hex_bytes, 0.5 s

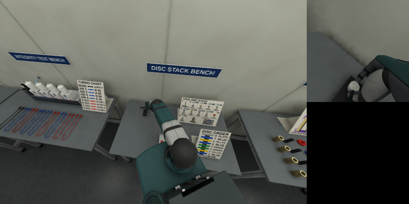R -96 1048 728, -21 98 0, -2 0 100, 9, tips 16 30 124, 15 64 124, 7 43 71. Base. Camera 1076, 0 79 62, 100 0 0

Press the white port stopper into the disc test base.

87B8015B6800800800FFF8008008008007F48038028027C8800800800
